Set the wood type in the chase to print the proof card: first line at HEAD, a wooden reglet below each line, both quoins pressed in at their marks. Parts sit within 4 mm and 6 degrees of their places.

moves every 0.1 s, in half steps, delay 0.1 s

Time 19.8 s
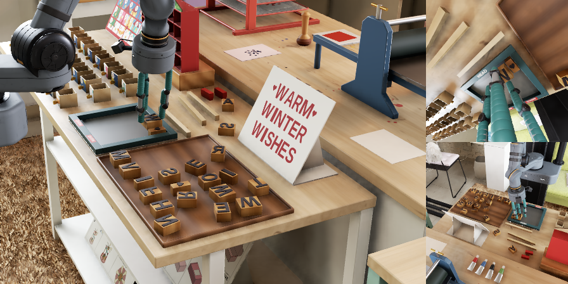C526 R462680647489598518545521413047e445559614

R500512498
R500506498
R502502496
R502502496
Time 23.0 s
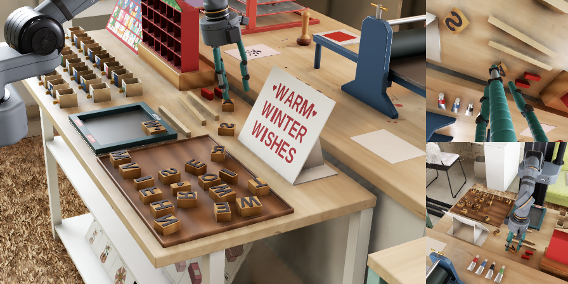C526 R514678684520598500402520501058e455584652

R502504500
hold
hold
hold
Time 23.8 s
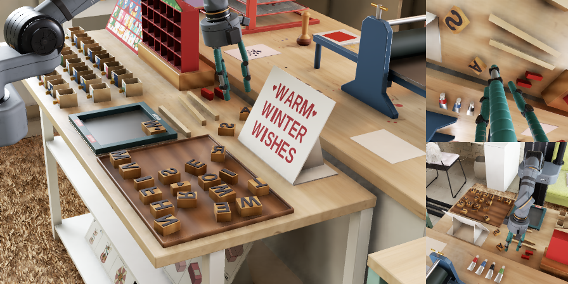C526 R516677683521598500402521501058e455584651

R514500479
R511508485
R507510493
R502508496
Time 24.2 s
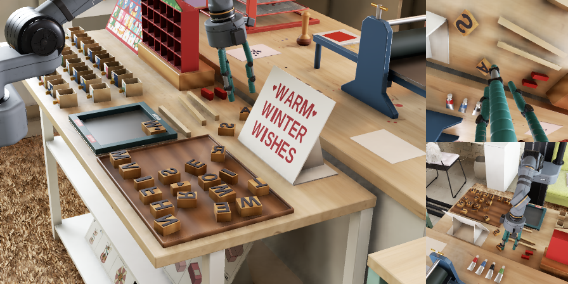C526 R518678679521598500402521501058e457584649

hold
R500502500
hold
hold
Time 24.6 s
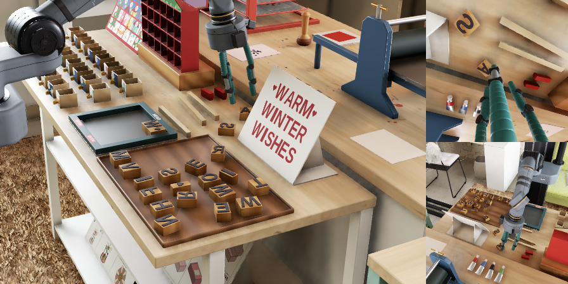C526 R518679679521598500402521501058e457584649

hold
R505496492500502500500
R511492485
R523490472
R527490464
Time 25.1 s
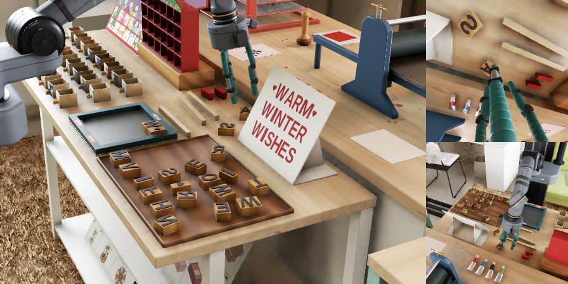C526 R521677675521598499402521502058e459584647

R527498464
R523506470
R514510481
R507508495
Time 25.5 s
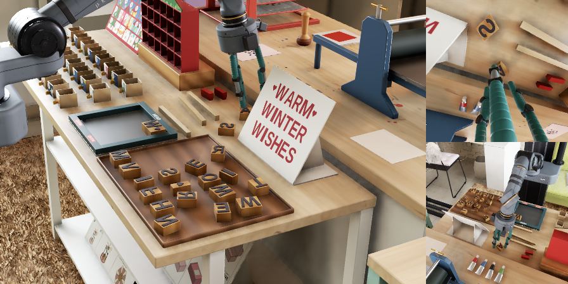C526 R525678670520598500402520502058e462585643

hold
R500502500
hold
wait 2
R498502502
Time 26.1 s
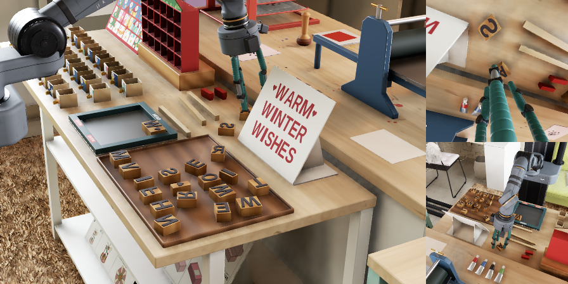C526 R526679670521598500402521502058e462585643

R498506500
R500512500
R500516500
R500518500
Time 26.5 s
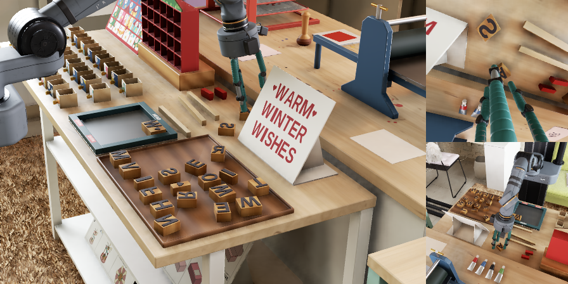C526 R525682670520598500402520502058e463586644

R500516500
R500512502
R500506502500500500487
R500502500
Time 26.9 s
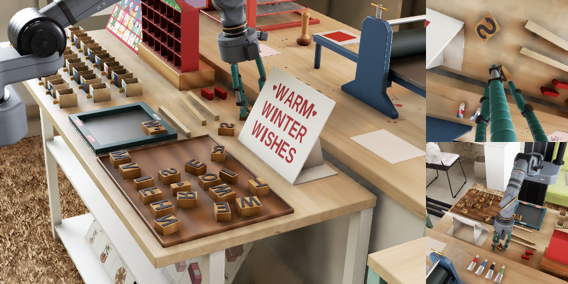C526 R525684670520598500402520502056e463588644

hold
hold
R500500500500500500494
R500492500
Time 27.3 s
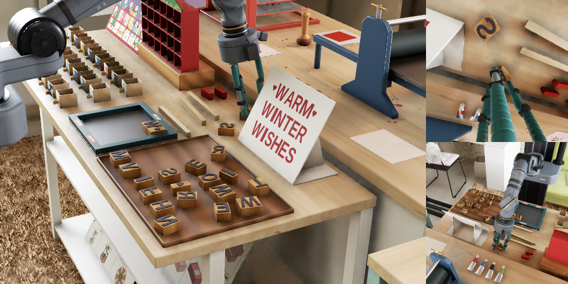C526 R525684670520598500402520502047e463588644

R500482500
R500470500
R500462500500498498505
R496458500500494500500
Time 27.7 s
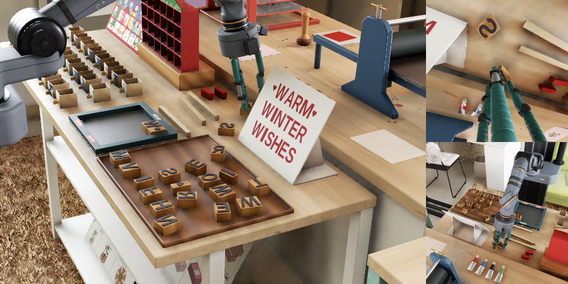C526 R525677670521598500402521501047e462584643

R494462499500488500500
R492476497500480500500
R488490497500472500500
R482498496500462502500
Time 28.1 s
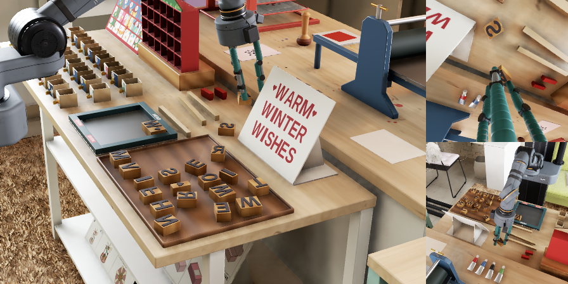C526 R523672669521598504404521483047e459579641

R478500496498452502500
R474498494500442500500
R468498493500432500500
R463500493500420500500
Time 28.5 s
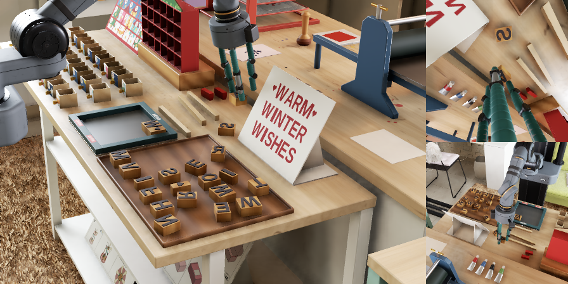C526 R518672668518598511418521447047e458573635

R461502490500414502500
R457500490500406502500
R455500490500402502500
R453500488500400502500
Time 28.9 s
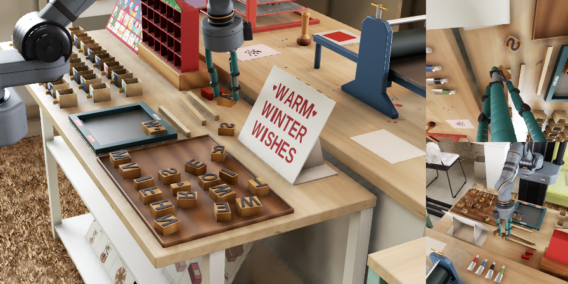C526 R509672666507598519471521406047e458570628

R451500488500398502500
R451502488498398500500
R451502488498396500500
R451500486498398502500
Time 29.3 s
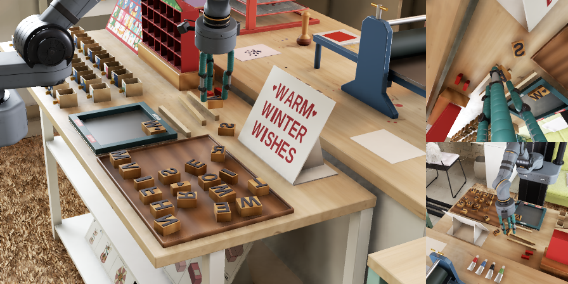C526 R497672663490598517554520418047e459570625

R451500484498398502500
R453502484500398500500
R453502484498398500500
R453500484498398500500
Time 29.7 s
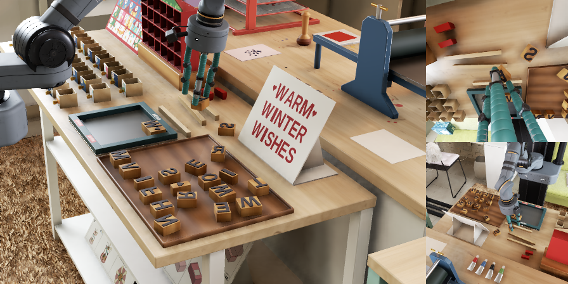C526 R486672659481598505596519480047e458571626

R455500484498398500500
R457500482498398500500
R457500482498398500500
R459500484498400500500
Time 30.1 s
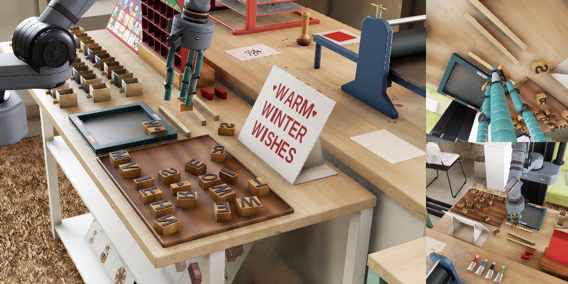C526 R478672656482598492587519545047e453569629

R459500486498400500500e465488505
R461500486498402500500e464486501
R463500485500406500500
R465500487500414502500
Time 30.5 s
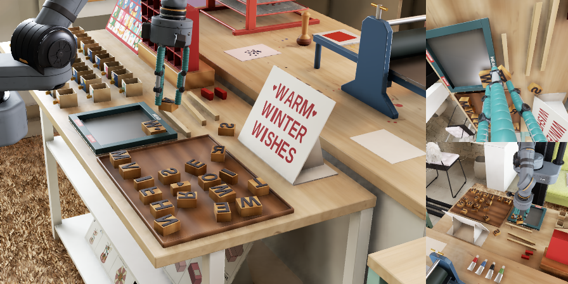C526 R469672652495598482526519595047e444565630

R467500491498420502500
R472500494498430500500
R476500494500440500500
R480500494500450500500
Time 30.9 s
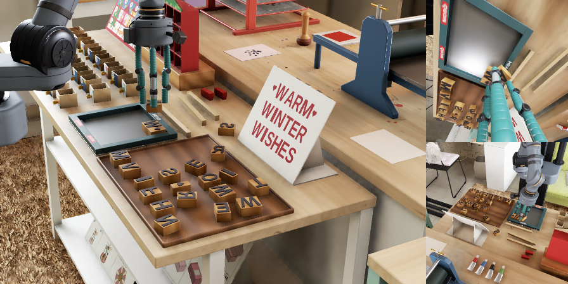C526 R463672651504598480480520596047e437561628

R484500495500460500500
R488500497500472502500
R492500497500480502500
R494506497500488500500
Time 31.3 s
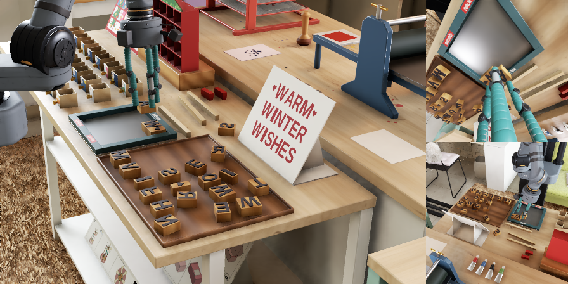C526 R461673650508598482456520588047e434559626

R498512500500494500500
R498514500
R500510500
R500506500
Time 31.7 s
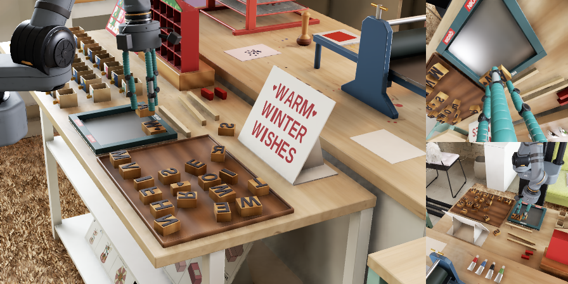C526 R460675650508598482455520587047e434560628

hold
hold
hold
R502502500498500498500
R504506500496500496500
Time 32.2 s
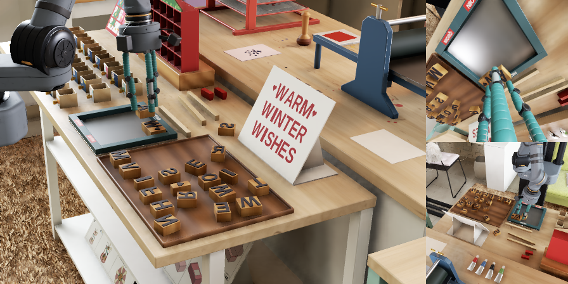C526 R461675650509598482455520587047e434560628

R504514500
R502522500
R500524498
R500522500
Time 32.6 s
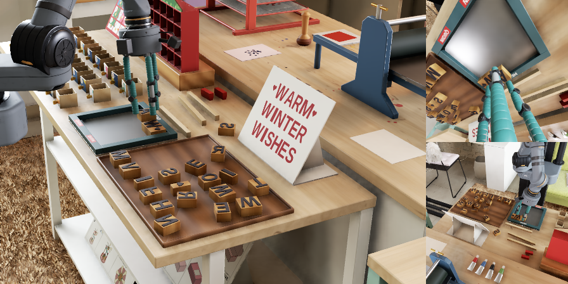C526 R461679650510598480455522587047e436562631

R500516500
R500510498
R502504496
R502500496
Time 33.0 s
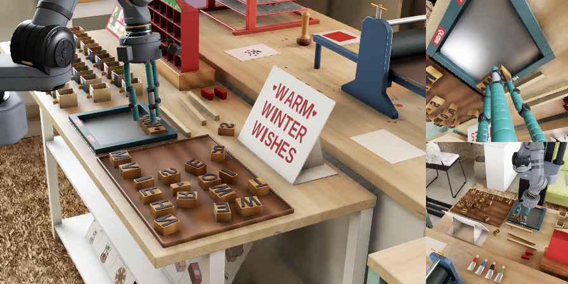C526 R461682649510598480455522587047e436563632

R502502498
hold
R500502500
hold
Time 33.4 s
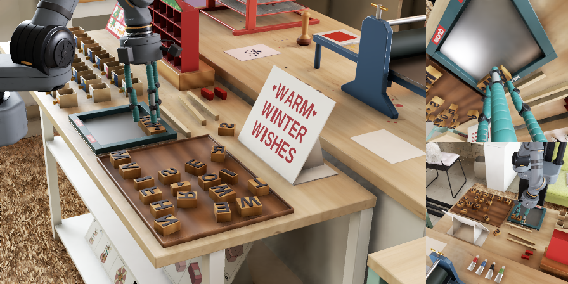C526 R461682649510598481455522587047e437564632

hold
R500502500500500500515
R500502500500500500506
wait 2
R500496500
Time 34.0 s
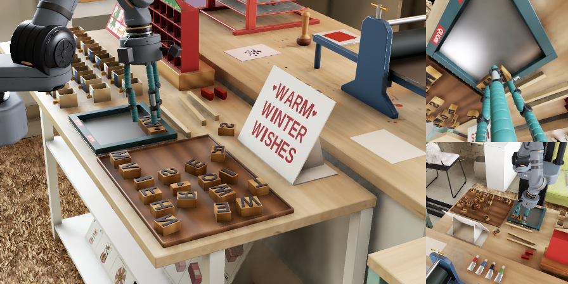C526 R461683649510598481455522587053e437564632

R500490500
R502482498500502500500
R505476492500508500500
R516478483500524500505
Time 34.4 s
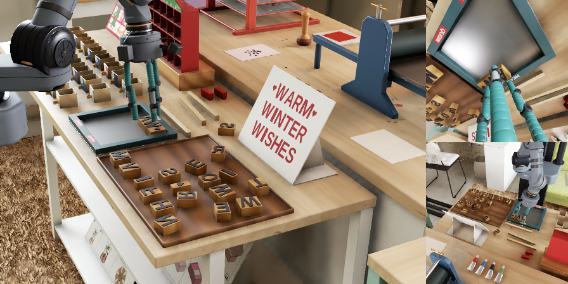C526 R462680649510598480456522587053e436562630

R529484470500544500500
R542490458500564500500
R553496447500582500500
R558500439502592500500
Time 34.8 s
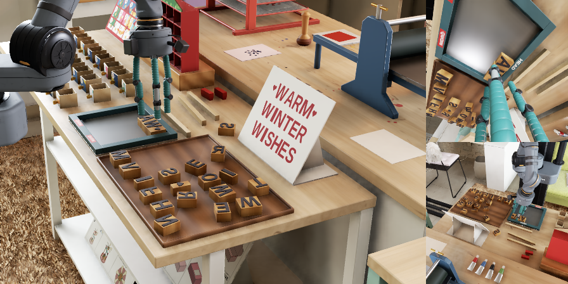C526 R469676641502598478493522597058e443563624

R562500435502596500500
R564500435500598500500
R564500437500598500500
R564500439500598500500
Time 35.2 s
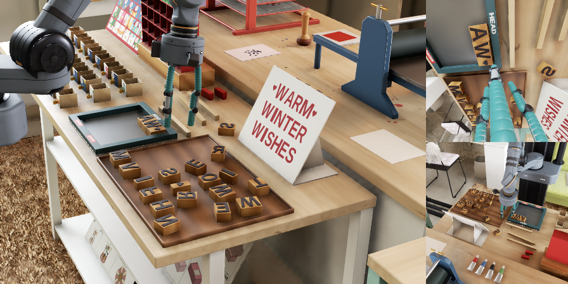C526 R482676628486598484562521576058e456567613

R564500437500596498500
R559502443500590498500
R553500451500578498500
R542502462500560498500
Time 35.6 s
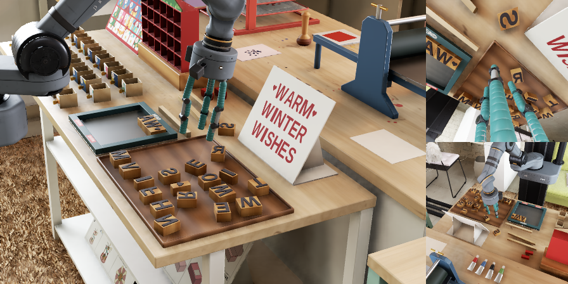C526 R496676615479598496596521516058e466571601

R526504474500540498500
R515504487500522498500
R506504497500508500500
R502504500
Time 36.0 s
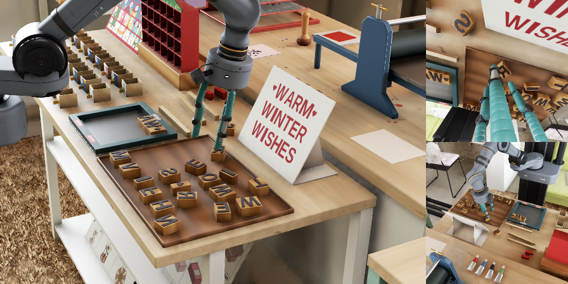C526 R501677610479598502597521490058e468573597

R500504500
R500502500
hold
hold
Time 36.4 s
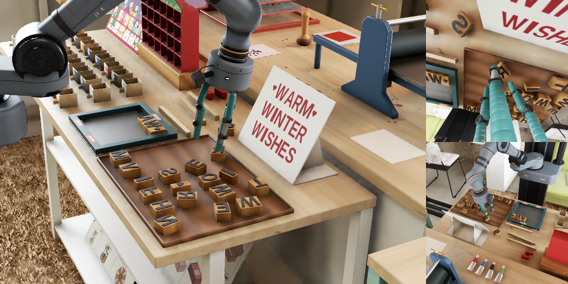C526 R501678610479598502597521490058e468573597

R500502500
R498504500
R498510502
R498516502
R500518500
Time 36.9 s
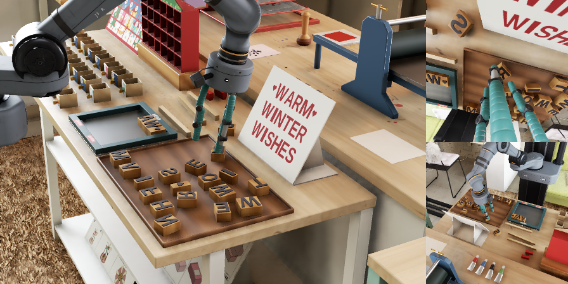C526 R501680610479598502597521490058e469574598

R500516500
R500512500
R500506500500500498487
hold
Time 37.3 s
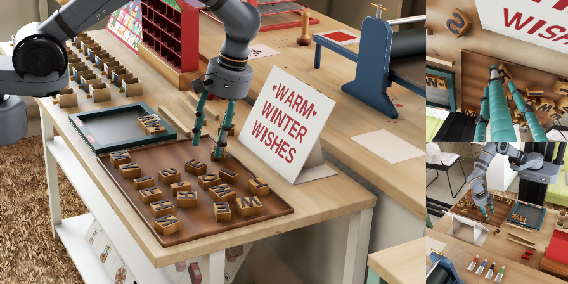C526 R501683610479598502597521490058e470575598

R500500500
hold
hold
hold
R500500500500500500494
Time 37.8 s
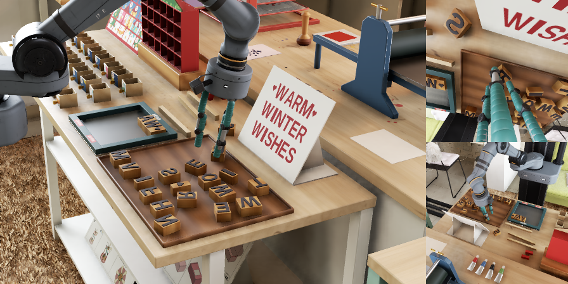C526 R501683610480598502597520490047e470575598

R500494500
R500484500
R495472506500502500500
R487466515500508500505
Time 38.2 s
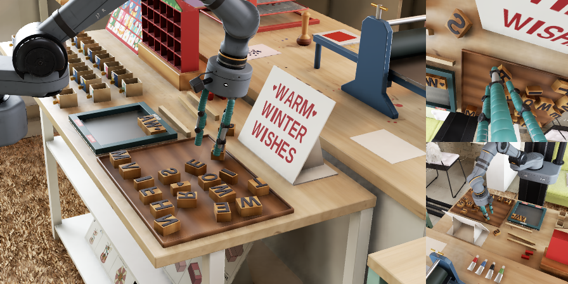C526 R501680610480598502597520490047e468573598

R469464535500518502500
R449466556500530502500
R431478578500542502500
R420490591500548500500
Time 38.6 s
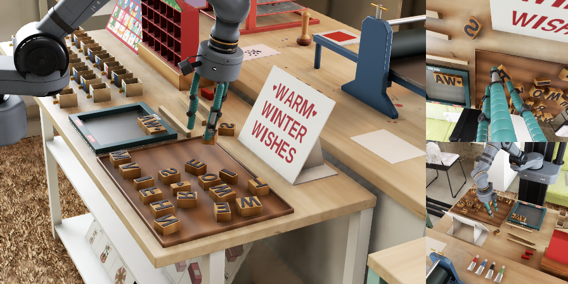C526 R493673620481598506594520473047e459565602

R415498597500550502500
R417498595502552502500
R417500595502554502500
R417500595502552502500
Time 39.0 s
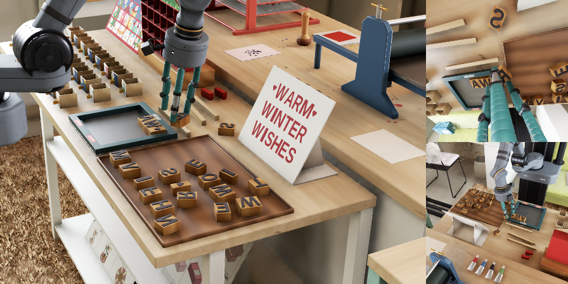C526 R472672643485598513573520435047e447558612

R422500589500548502500
R431500580500542502500
R448506560502532502500e469496527
R467512535502520500500
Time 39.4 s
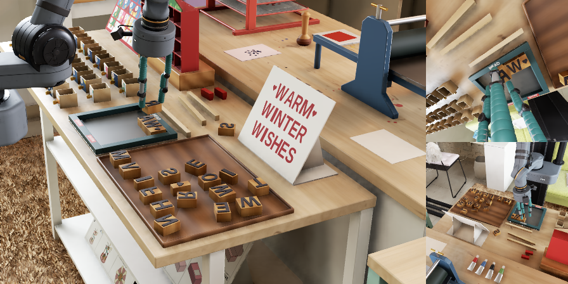C526 R457673659489598516551520416047e437555622

R485510515502510500500
R497508506
hold
R500502500
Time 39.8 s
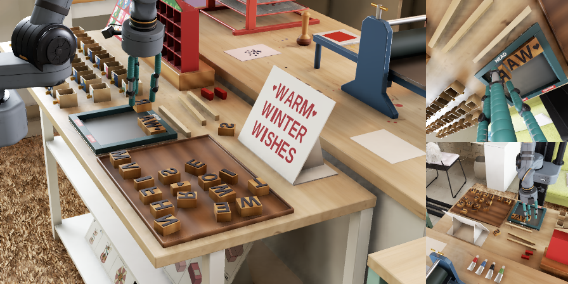C526 R455675662490598518545520413047e436556623

hold
hold
hold
R496504500498502500500
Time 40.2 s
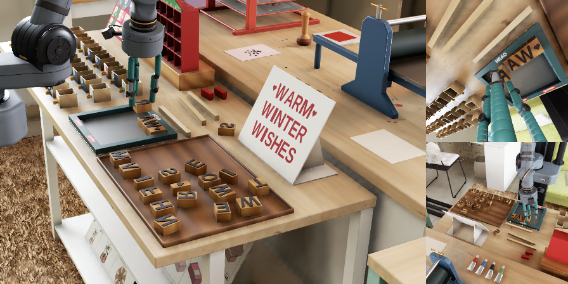C526 R454675662490598518545520413047e436556623

R492508499
R494514499498500498500
R500520500
R500524500
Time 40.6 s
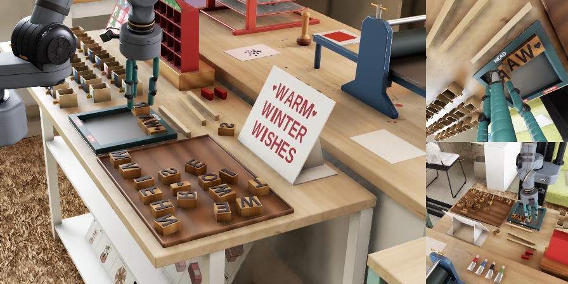C526 R454679662491598516545519413047e437557626

R500522500
R502516500
R502508498
R502504496
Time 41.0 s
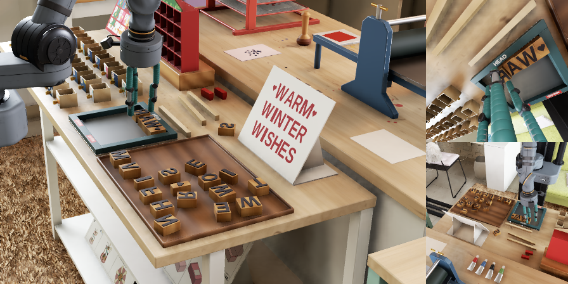C526 R454682662491598517545519413047e439559627

R501502494
R500502496
R500502500
hold
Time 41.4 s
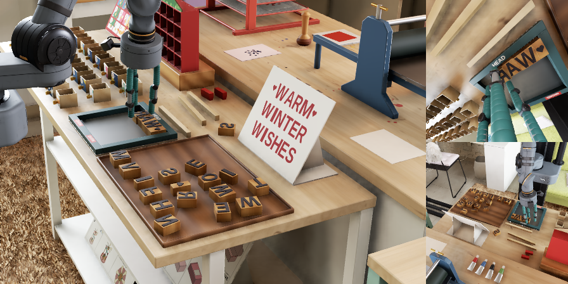C526 R454682662491598517545519413047e440559627

hold
hold
R502500500500500500514
R502500500500500500506
hold
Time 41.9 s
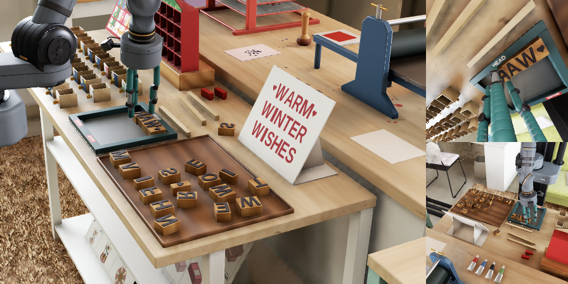C526 R454682662491598517545519413049e440559627

hold
hold
R498494498
R498486496
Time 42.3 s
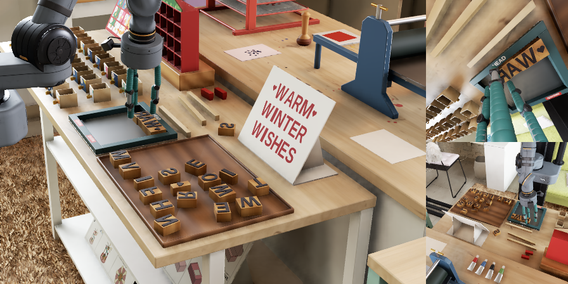C526 R454682662491598517545519413053e439559627

R498476480
R496474457500502500505
R491480419502504500500
R486490384502504502500
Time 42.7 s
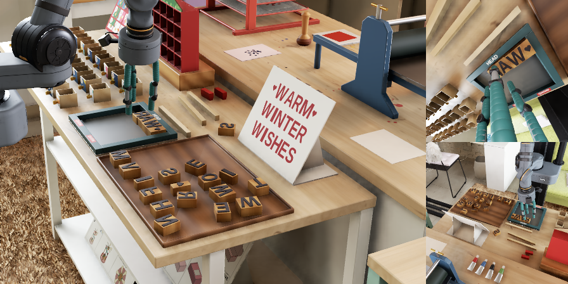C526 R452677648492598518543519412058e436554617

R486496368500506502500e492486391
R484500364500506502500e489492381
R482500362500504502500e481496378
R484500370502504502500e476500385
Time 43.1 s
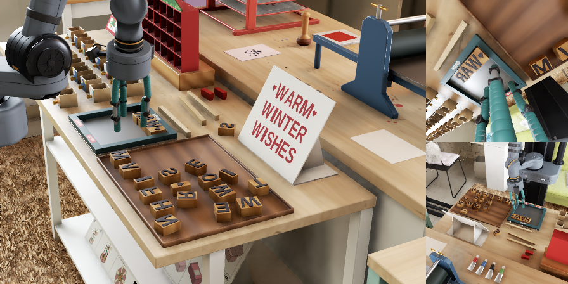C526 R450676622492598519540520411058e433552591

R485502394500504502500e478502412
R491506421500504502500e486504436
R496506455e493506463
R499506484
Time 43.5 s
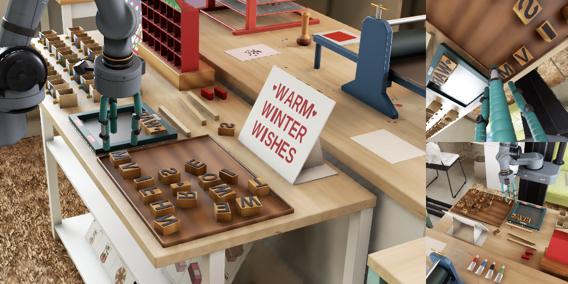C526 R447677604492598520538521410058e429553576

R500504498
R500504500
hold
R500500500
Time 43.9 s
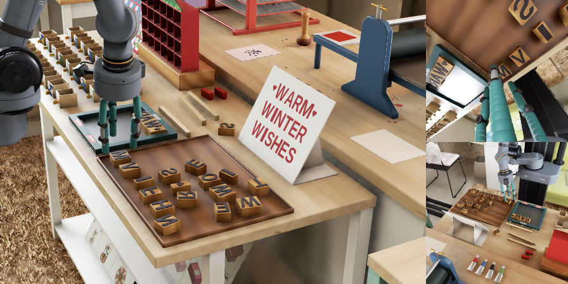C526 R447678604492598519538521410058e429553576

hold
hold
R500502502
R500504502e498504498
R502510502e502510498
